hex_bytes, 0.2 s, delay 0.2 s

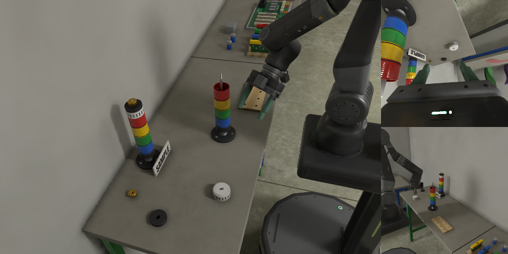R 128 696 795, -52 72 -45, 65 0 -76, 76. Base. Camera 911, -7 69 72, 99 10 0

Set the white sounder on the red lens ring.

79A8719BD8008008004F5800800800
